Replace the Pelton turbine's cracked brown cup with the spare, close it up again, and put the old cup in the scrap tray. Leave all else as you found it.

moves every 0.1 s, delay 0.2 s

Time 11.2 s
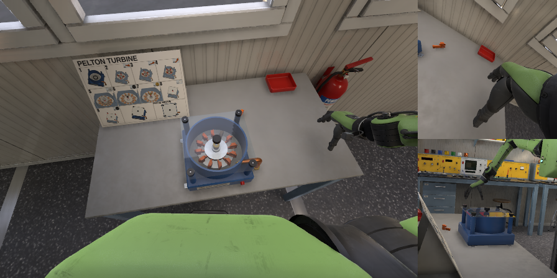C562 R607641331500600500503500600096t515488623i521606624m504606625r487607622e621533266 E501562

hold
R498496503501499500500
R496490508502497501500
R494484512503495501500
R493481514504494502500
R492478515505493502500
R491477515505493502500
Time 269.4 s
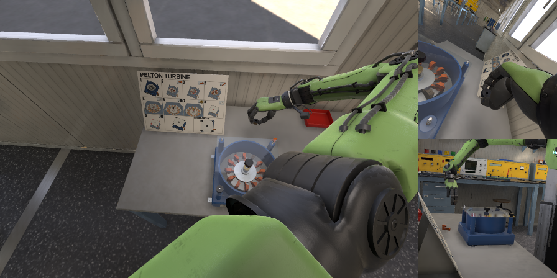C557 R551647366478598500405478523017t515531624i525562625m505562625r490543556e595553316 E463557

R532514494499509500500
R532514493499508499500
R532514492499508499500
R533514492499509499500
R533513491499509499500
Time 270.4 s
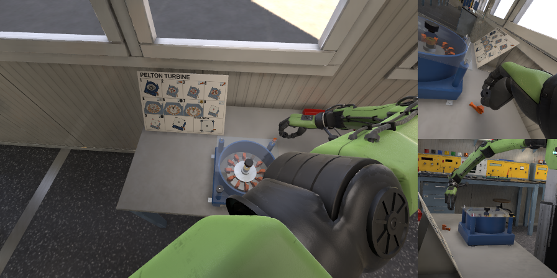C557 R587663357480598503417482553017t515531624i525562625m505562625r490543556e604568299 E463557

R529511486499508498500
R529511485499508498500
R528511483499508497500
R527511482499507497500
R527510481499507497500
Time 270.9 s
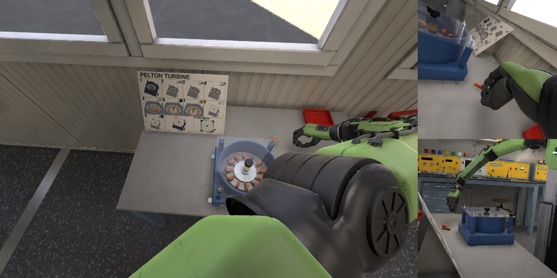C557 R603669349485599503425487565017t515531624i525562625m505562625r490543556e605573292 E463557

R526509482499507497500
R525509481499507497500
R524509481499507497500
R524508481499507497500
R523508480499507497500
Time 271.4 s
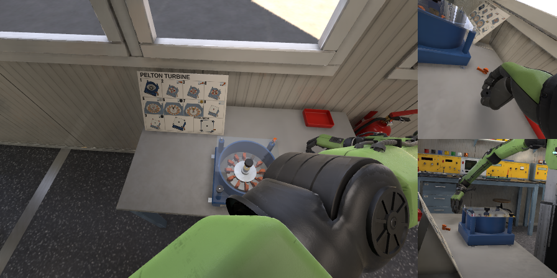C557 R617674339490599503434491574017t515531624i525562625m505562625r490543556e606578286 E463557

R521507480499507497500
R519507480499507498500
R518507480499506498500
R518508480499506498500
R517508480499506498500
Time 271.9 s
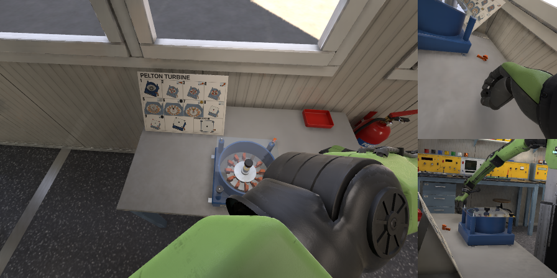C557 R628679329495600502443495582017t515531624i525562625m505562625r490543556e606583280 E463557

R515508481499505498500
R512508482499505498500
R511507483499505498500
R509506483499505499500
R509506483499505499500
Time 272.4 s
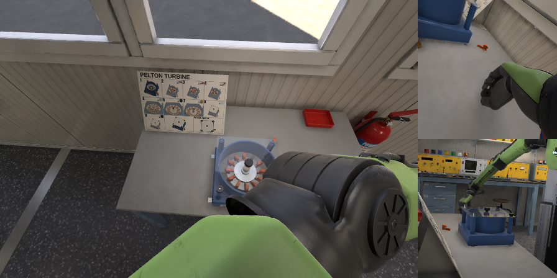C557 R635682320498600501451498587017t515531624i525562625m505562625r490543556e605586276 E463557

R508506485499505499500
R506506486500504499500
R505506488500504499500
R504506489500504499500
R502503494
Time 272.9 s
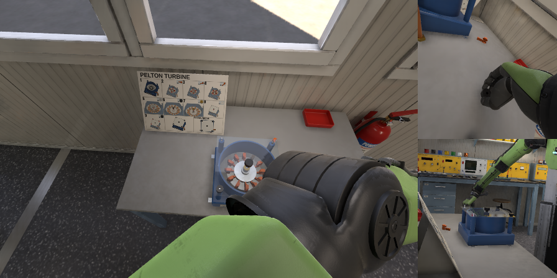C557 R639686311499600500459500591017t515531624i525562625m505562625r490543556e603590272 E463557

hold
R500500499t503519494i497489496m501491497
hold
hold
R500504500e501503500
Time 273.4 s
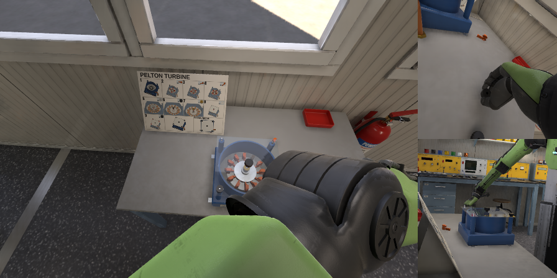C557 R640687309500600500461500592017t515531624i524562625m506562625r490543556e603592271 E463557

R500511500e501510500
R500515500e501514500
R500512500e501512500
hold
hold
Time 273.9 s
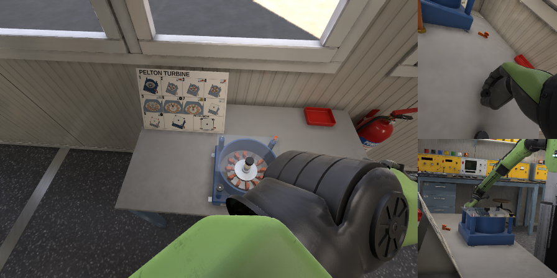C557 R640687309500600500461500592017t516530624i524562625m507562625r490543556e603592271 E463557

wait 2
Rt501513496i499493498m500495498
Rt500503499i500498499m500499499
Rt500499500i500501500m500501500
Rt500498500i500502500m500502500
Rt500497500i499503500m500503500
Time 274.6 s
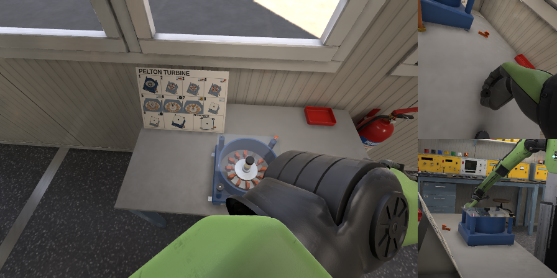C557 R640687309500600500461500592019t516529624i524563625m507563625r490543556e603591271 E463557

Rt500495500i500505500m500507500r500500501
Rt500487500i500512500m500514500r500499505
Rt500486500i500510500r500497506
Rt499487500m500509500r500498507
Rm500505500r500499505
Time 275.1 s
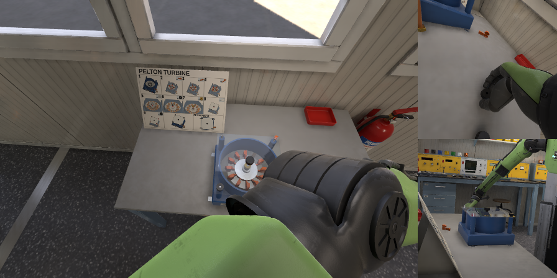C557 R640687309500600500461500592042t516518624i524575625m507575625r490541560e603591271 E463557

Rt499500500r500500504
Rt500504500
Rt501513499i500497500m500495499r500501500
Rt501520497i499493499m499491498r500500497
Rt502522496i499491499m499489498r500500497
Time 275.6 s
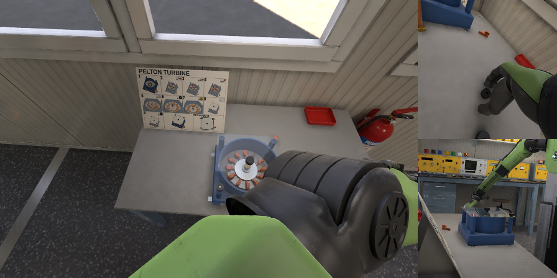C557 R640687309500600500461500592046t515516624i524576625m507579625r490540566e603592271 E463557

Rt499494502i500503501m500502502r500499500
Rt499486503r500500503
Rt499485502i501507501
Rt500492500m500502500
Rt500495500i500501500
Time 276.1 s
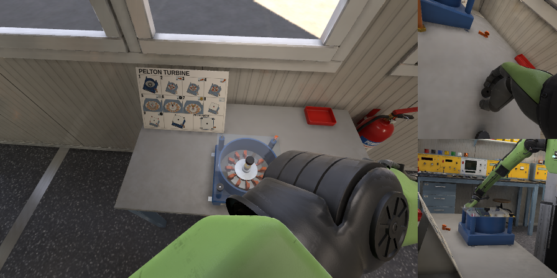C557 R640687309500600500461500592041t515519624i524576625m506575625r490540566e603592271 E463557

R500496500t500499500e501496500
R500489500t500501500m500501500e501489500
R500483500e501483500
R499484500i500499500e501483500
R499490499
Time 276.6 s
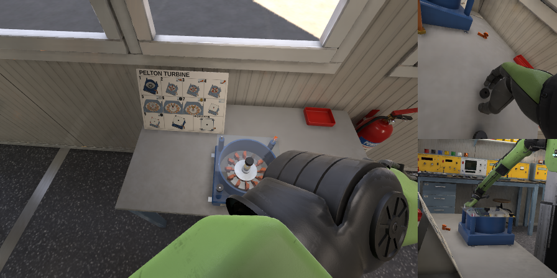C557 R640687309500600500461500592045t515516624i524577625m506577625r490540566e603591271 E463557

hold
hold
hold
hold
R499499500
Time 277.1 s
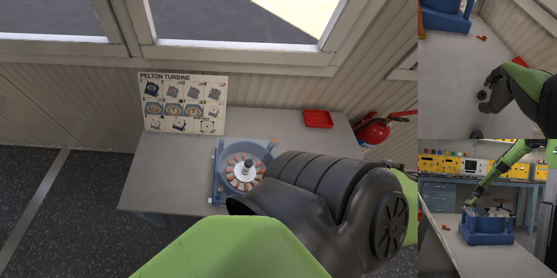C557 R640687309500600500461500592045t515517624i524576625m506577625r490540566e603591271 E463557

B495500505
B485500514
B471499527
R501500499 B458499538
R501500499 B447498547
B440497553
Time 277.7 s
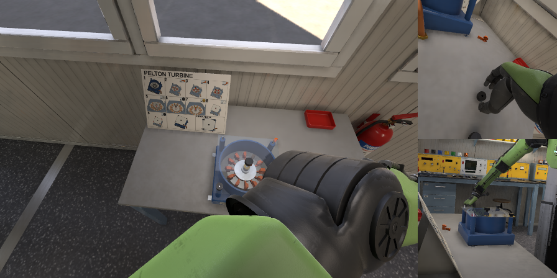C557 R640687309500600500461500592045t515517624i524576625m506577625r490540566e603592270 E463557

B437497557
R500500501 B438497554
B442497551
B450498545
B460498535
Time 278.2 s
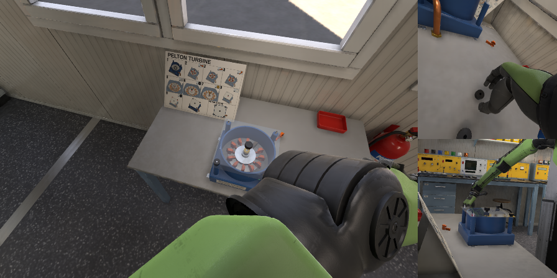C557 R640687310500600500461500592045t515517624i524576625m506577625r490540566e603592271 E463557

R499500500 B473499524
B487499511
R500500500
hold
hold
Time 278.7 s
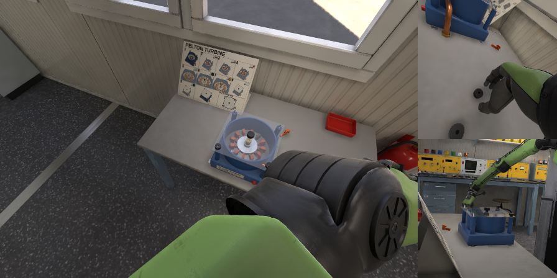C557 R640687310500600500461500592045t515517624i524576625m506577625r490540566e602592272 E463557

hold
hold
R500497505 B500500500
R499495510500499500500
R500493514
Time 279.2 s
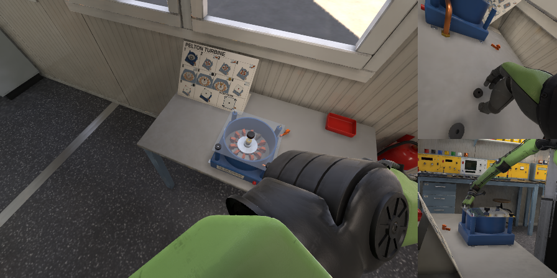C557 R640687310500600500461500592045t515517624i524576625m506577625r490540566e602592271 E463557

R500492514499498499500
R500491515
R499491515500498500500
R499490517
R498490517499498500500
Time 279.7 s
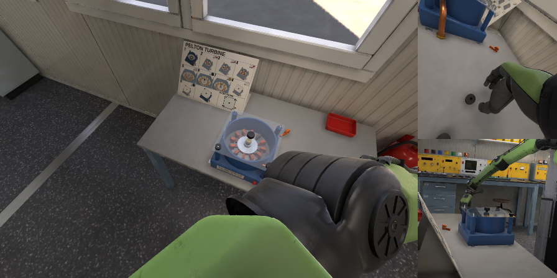C557 R640683317501600499459501591045t515517624i524576625m506577625r490540566e604587275 E463557

R497490519
R496490520499498499500
R495490522
R493491522500498500500
R492491523500498500500
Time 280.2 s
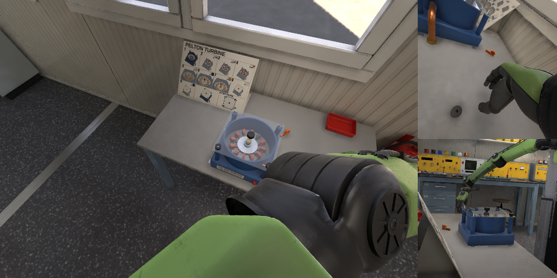C557 R639678327502600498456503590045t515517624i524576625m506577625r490540566e606582280 E463557

R491490524499498499500
R490490524
R489490524500499499500
R488491524500498499500
R486492524
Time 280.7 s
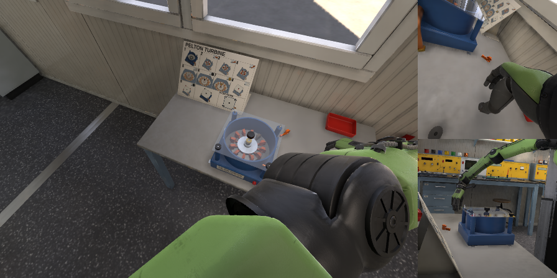C557 R634673339503600497453504588045t515517624i524576625m506577625r490540566e607576287 E463557

R485492525500499499500
R484491526500499499500
R482492526500499499500
R480492525500499499500
R479492525500499499500
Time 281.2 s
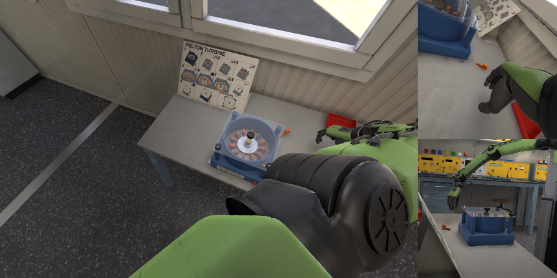C557 R627669352505600497451505587045t515517624i524576625m506577625r490540566e606570294 E463557

R478493525501499499500
R477493524501500499500
R476493524501500498500
R475492524
R474491524501500499500
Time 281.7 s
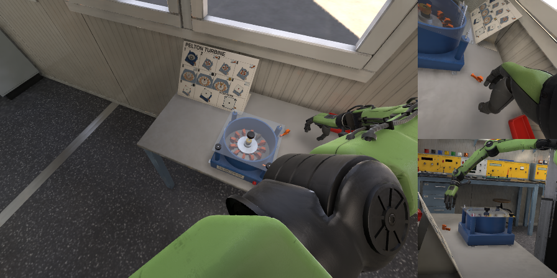C557 R616665365507600497451506587045t515517624i524576625m506577625r490540566e603564302 E463557

R473491523502500499500
R472491522502500499500
R472491521502500499500
R471490521502501499500
R471490519502501499500
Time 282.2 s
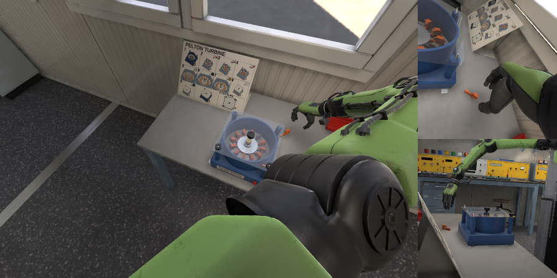C557 R602660378510600500451505587045t515517624i524576625m506577625r490540566e599558310 E463557

R470490518503501499500
R469491516503501499500
R468490515503501499500
R467490513503501499500
R476492509
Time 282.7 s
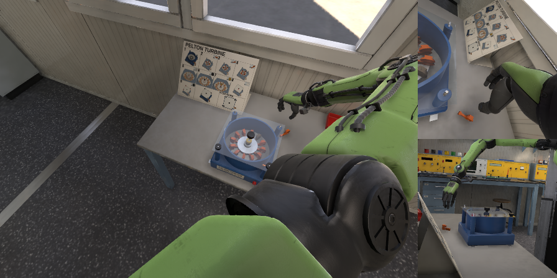C557 R586655388512599504453502588045t515517624i524576625m506577625r490540566e594552317 E463557

R489496504
hold
hold
R498498502
R494496504
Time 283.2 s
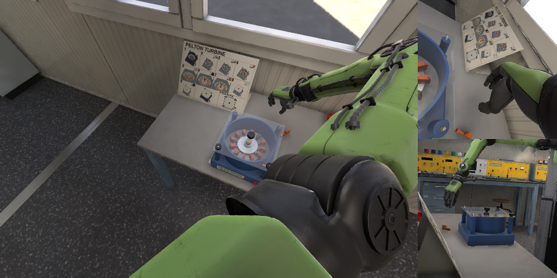C557 R578653391513599506453501588045t515517624i524576625m506577625r490540566e592550320 E463557

R491495505501501499500
R489495505502501499500
R486494505502501500500
R483493505502501500500
R479493504502501500500
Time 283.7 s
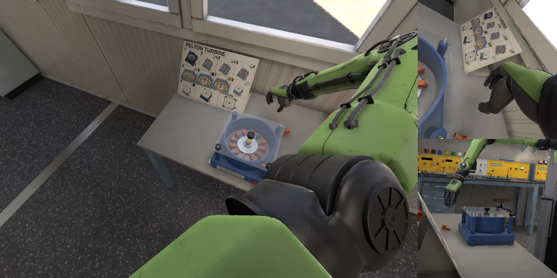C557 R574651393513599507454499589045t515517624i524576625m506577625r490540566e590547322 E463557

R477493504502501501500
R476493502502502501500
R476493501502502501500
R475494498502501501500
R473493496502501502500
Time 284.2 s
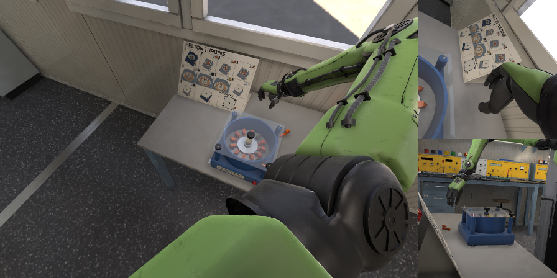C557 R563647396513599511457496590045t515517624i524576625m506577625r490540566e586543326 E463557

R471493494502502503500
R470493492502502503500
R468492488502502503500
R466492485502502503500
R466492482501502503500
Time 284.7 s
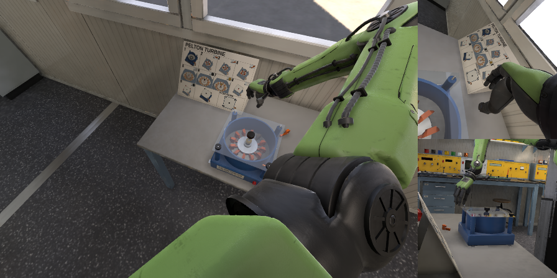C557 R548644393509599514460491591045t515517624i524576625m506577625r490540566e582540328 E463557

R466492479500501504500
R466492476500501504500
R467492473499501504500
R469494470498501503500
R470495468497500503500
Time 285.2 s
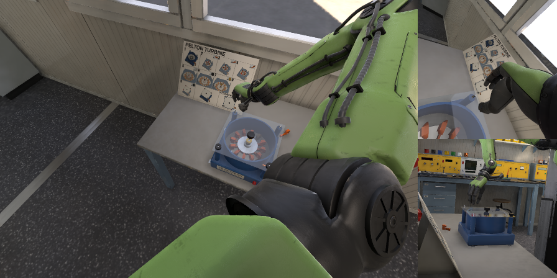C557 R530640382504599515463487592045t515517624i524576625m506577625r490540566e576535332 E463557

R473497465497500502500
R476499462496500501500
R479500460495499501500
R482502459495498500500
R487504459494498499500
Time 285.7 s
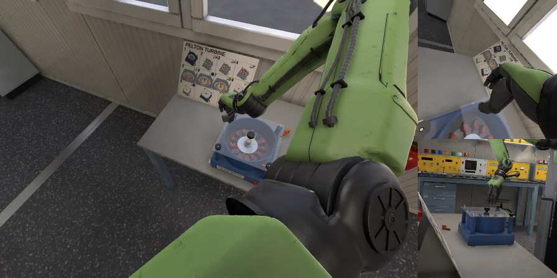C557 R515638364500600510464491593045t515517624i524576625m506577625r490540566e564529337 E463557

R490506461494497498500
R493506468494497498500
R495507475495498498500
R498506482496499498500
R499505488497499498500
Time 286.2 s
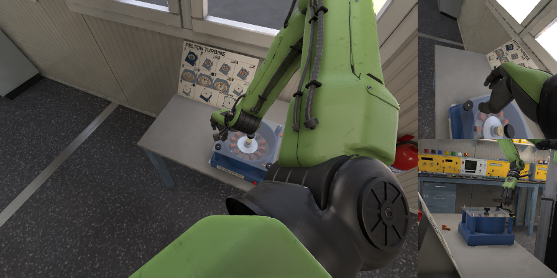C557 R509640344502600500460501592045t515517624i524576625m506577625r490540566e550528342 E463557

R500503494499499499500
hold
hold
hold
R500502500e502502500
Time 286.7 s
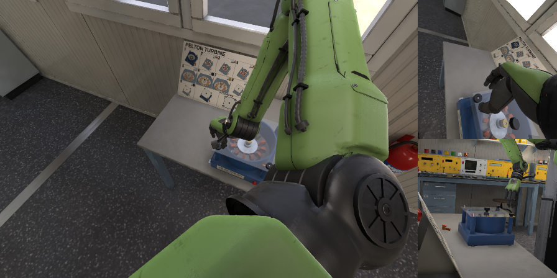C557 R509642340504600497459504591045t515517624i524576625m506577625r490540566e546528343 E463557

R500509500e502509500
R500517500e502517500
R500523500e499522500
R500524500e500523500
R500520500e501520500
R500511500
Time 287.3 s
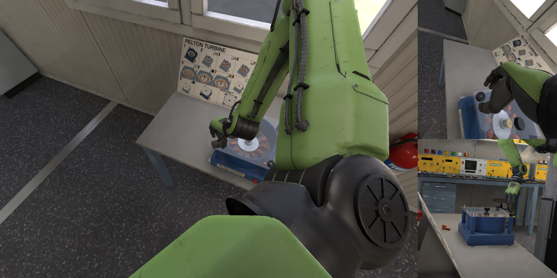C557 R509642340504600497459504591045t515517624i524576625m506577625r490540566e546530343 E463557

hold
hold
hold
hold
R499501501
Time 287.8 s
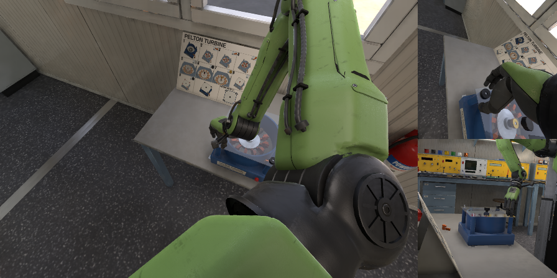C557 R509642340504600497459505591045t515517624i524576625m506577625r490540566e546528343 E463557

Rt500504500i500496500m500496500
Rt500505500i500495500m500495500
R500500500i500495500m500495500
Rt500504500i500495500m500495500
Rt500503500i500495500m500495500
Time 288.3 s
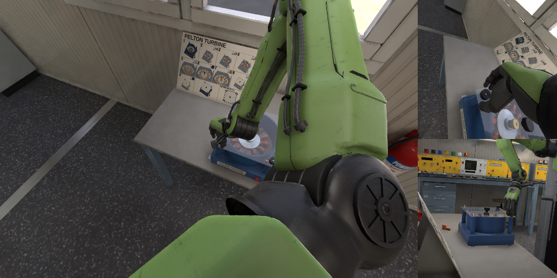C557 R509642340504600497459505591036t515521624i524571625m506572625r490540566e545528343 E463557

Rt500503500i500495500m500495500
Rt500504500i500495500m500495500
Rt500504500i500495500m500495500
Rt500504500i500495500m500495500
Rt500504500i500499500m500495500
